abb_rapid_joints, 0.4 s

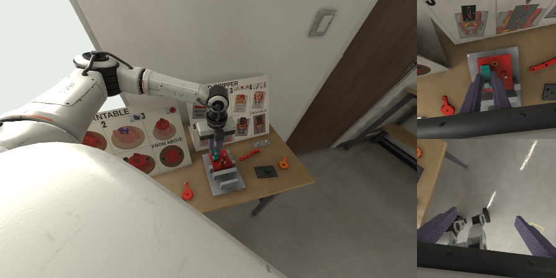R joints 99 72 -72 126 -71 110 -97, 327 -301 297, 0 0 -100, -42 -91 0, 128. L joints 88 47 -103 105 -95 76 -73, 444 216 81, 0 0 -100, 75 -67 0, 19. Torso joints 399. Base. Head 34 49. Camera 135 43 565, 55 37 -75, 55 -83 0
T_ROB_R: MoveAbsJ [99.1,71.7,-71.6,126.1,-71.0,109.7,-96.7], vmax, fine, tool0;
T_ROB_R: g_MoveTo 128.0;
T_ROB_L: MoveAbsJ [88.3,46.9,-103.2,104.7,-94.8,76.4,-73.2], vmax, fine, tool0;
T_ROB_L: g_MoveTo 19.2;
Set_torso [398.8];
Set_base [0.0,0.0,0.0];
Set_head [33.6,48.6];

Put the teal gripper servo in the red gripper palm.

T_ROB_L: MoveAbsJ [87.2,46.4,-103.6,104.1,-95.6,75.4,-73.2], vmax, fine, tool0;
T_ROB_L: g_MoveTo 0.2;
Set_base [-0.1,0.0,0.0];
Set_head [33.5,48.6];
